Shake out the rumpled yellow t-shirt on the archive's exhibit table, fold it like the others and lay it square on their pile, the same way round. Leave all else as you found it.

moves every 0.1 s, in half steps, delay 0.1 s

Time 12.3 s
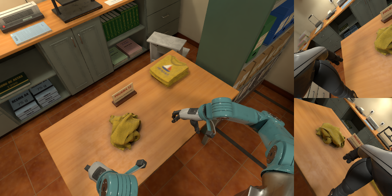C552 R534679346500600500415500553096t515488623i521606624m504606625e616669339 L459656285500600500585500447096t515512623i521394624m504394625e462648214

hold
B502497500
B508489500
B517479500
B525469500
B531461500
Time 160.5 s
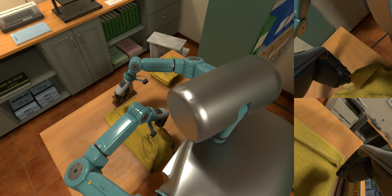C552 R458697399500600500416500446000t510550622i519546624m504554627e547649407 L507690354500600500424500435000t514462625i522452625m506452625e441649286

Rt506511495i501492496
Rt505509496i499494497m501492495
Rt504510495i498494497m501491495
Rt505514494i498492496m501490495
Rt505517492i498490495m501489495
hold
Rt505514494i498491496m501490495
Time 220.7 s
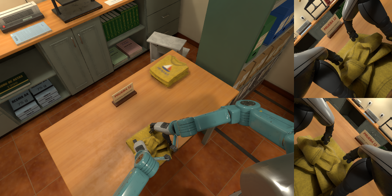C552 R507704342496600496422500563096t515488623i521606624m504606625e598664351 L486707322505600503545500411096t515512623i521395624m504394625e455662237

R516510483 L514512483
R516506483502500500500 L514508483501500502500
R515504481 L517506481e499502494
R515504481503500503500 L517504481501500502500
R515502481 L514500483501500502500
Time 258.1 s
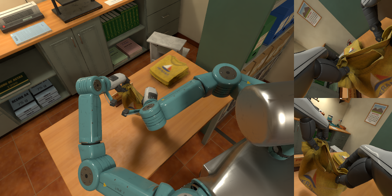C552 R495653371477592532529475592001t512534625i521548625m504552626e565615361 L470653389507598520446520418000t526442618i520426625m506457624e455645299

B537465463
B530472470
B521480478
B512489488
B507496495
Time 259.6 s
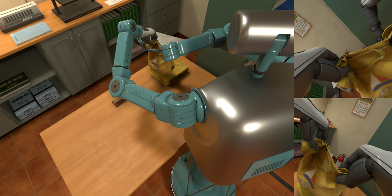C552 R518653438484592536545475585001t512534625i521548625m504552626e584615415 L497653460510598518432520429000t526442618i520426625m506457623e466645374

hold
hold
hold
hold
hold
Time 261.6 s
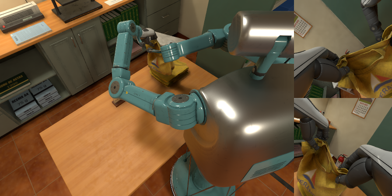C552 R518652437484592536545474585001t512534625i521548625m504552626e584615415 L497653459510598518432520429000t526442618i520426625m506457623e465645374

R500504502 L500504502
R500508502498500501500e500494500 L498506501500500502500
R497510503e502494500 L497510503498500501500
R497512503497502503500e502496500 L499510506497500503500
R497518505497502503500e500502500 L498516508497500503500
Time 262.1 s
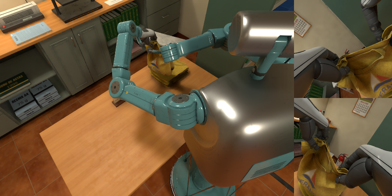C552 R517655437483592535546476586001t512534625i521548625m504552626e584615415 L496655460509598517432518429000t526442618i520426625m506457623e466645374

R499520506495502505500 L500518508497500505500
R502524507494500507500 L504524507494500507500
R506524510492500506500 L508526510494500507500
R512522517492500506500 L512524517492500506500
R516518518492500508500 L518520521492500508500
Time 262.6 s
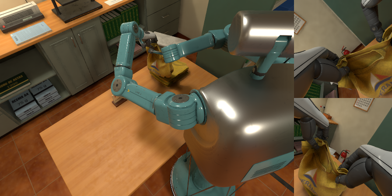C552 R518660439478593530547483586001t512534625i521548625m504552626e587618418 L497661462504599512431511429000t526442618i520426625m506457623e469645377

R522516520494500509500 L522514522494500509500
R526512521494500507500 L526512521494500507500
R525510523495500505500 L524510520497500505500
R525510524495500505500 L524508520497500505500
R524508522495500505500 L526506521495500505500
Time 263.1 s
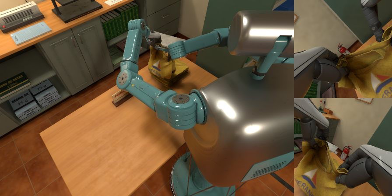C552 R524664445472593525548491587001t512534625i521548625m504552626e596620425 L503664467498600507430503428000t526442618i520426625m506457623e475643384

R524508520495500505500 L526506521495500505500
R524508520 L524508520
R522512520498502501500e525500514 L522512520500500502500
R521516517498500501500 L522514520500500502500
R521518517 L522514520
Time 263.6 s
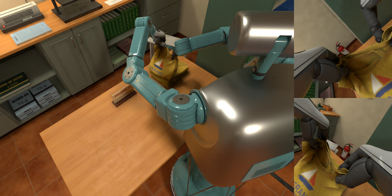C552 R530667450470593522549495587001t512534625i521548625m504552626e603622429 L509667472495600504430499428000t526442618i520426625m506457623e481642389

R522518518500500502500 L522516520498500501500
R521518515 L521518517498500501500
R517516514498500501500 L517518514
R515514514 L514516512500500502500
R512512511 L510514511
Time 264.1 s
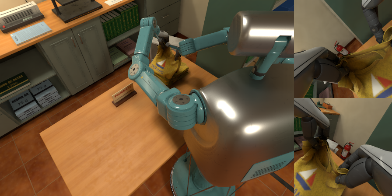C552 R535671454469593521548496587001t512534625i521548625m504552626e609624432 L514671477493600503430497428000t526442618i520426625m506457623e486641393

R508512508500500502500 L510510509
R507510506 L509508506
R505506503 L505506505
hold
hold
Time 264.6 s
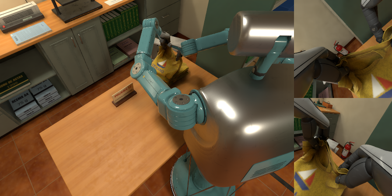C552 R536673455468592521548497587001t512534625i521548625m504552626e611625432 L516673478493600503430497429000t526442618i520426625m506457623e489641394

R500500500
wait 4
R500500498
hold
hold
hold
R501504502 L501504502
R503506505 L503508503498500501500
R507510506 L507512506
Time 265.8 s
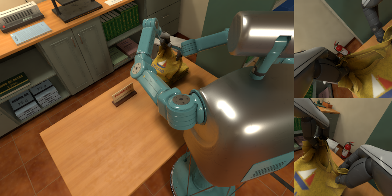C552 R536673455468592521548497587001t512534625i521548625m504552626e611626432 L516674478493600503430497429000t526442618i520426625m506457623e489641394

R510514509498502501500 L508512508
R512520511 L510518511500498502500
R513524513498500501500 L511522513
R515526514498500501500 L513524513498500501500
R515526514e518508504 L511524515498500501500
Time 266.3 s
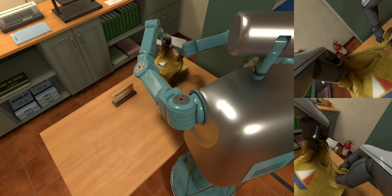C552 R539678458467592520549499587001t512534625i521548625m504552626e615629433 L518678481492600501431495428000t526442618i520426625m506457623e494641396

R513526513498500501500e516506504 L513524515
R513526513498500501500 L511526513499500504500
R512528511 L512526511
R516530512500500502500 L514526512
R517532514 L515528514
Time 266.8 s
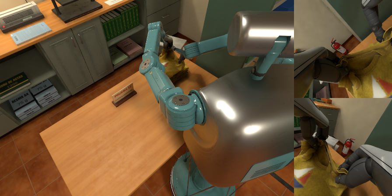C552 R541685461466592519549500587001t512534625i521548625m504552626e618632434 L520685484490599500431493428000t526442618i520426625m506457623e500640399

R521536517498502501500 L517528514498500501500
R522536518 L519528515
R507492504500500502500 L503494503500500502500 B500500500
R507490504 B500500500
hold
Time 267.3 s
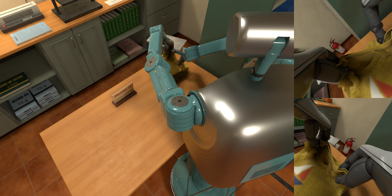C552 R542689462466592518548501587001t512534625i521548625m504552626e619634434 L521687484490599500431493428000t526442618i520426625m506457623e503640399

R507494506500500500500 L509502506500500500500
hold
R500502502500500502500
R494504499
R491504494
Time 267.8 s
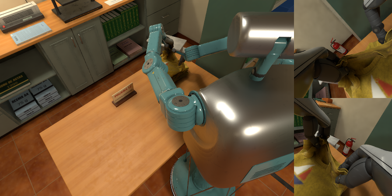C552 R541687460465592519548501588001t512534625i521548625m504552626e618634434 L522687484490599500430493429000t526442618i520426625m506457623e502640399

R489504493
hold
hold
hold
hold
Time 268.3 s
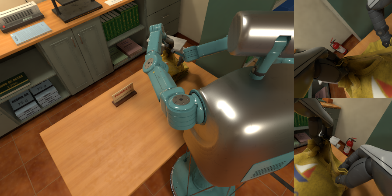C552 R540688460465592518548501588001t512534625i521548625m504552626e616634433 L522687485489599500430492429000t526442618i520426625m506457623e502640399

R500500500
L500500500
hold
R502500500500502498500 L502502500
R502502500501502496500 L502504500
R501502502501504494500 L502506500
R501504502502508490500 L503508503
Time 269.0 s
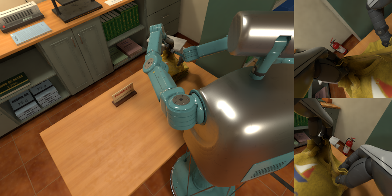C552 R540688460466592519549500587001t512534625i521548625m504552626e615634433 L522688485489599500430492429000t526442618i520426625m506457623e502641399

R503506503503510488500 L505508503
R505508503503510486500 L505508503
R505510505503510486500 L503510505
R502510507501510486500e477516486 L505512505
R505512505500508490500 L507512506500498498500
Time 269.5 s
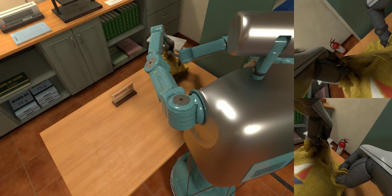C552 R542690461479595524556492582001t512534625i521548625m504552626e608635430 L523690486490599500431492428000t526442618i520426625m506457623e506640400

R509514506502506492500 L507514506
R511516507e499518498 L507516504
R512518509501502496500e503524497 L507514504
R512518509501504496500e503524497 L505514505
R511514507501504496500e500518498 L505510505e542466514
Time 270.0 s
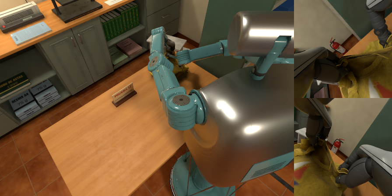C552 R544694463485596525559488580001t511534625i521548625m504552626e608640429 L525694487490600500431493428000t526442618i520426625m506457623e510639401

R507512504e500512498 L503508503e536470513
R505508503500500498500e500506498 L502502500500500502500e519484505
hold
L500502502
hold
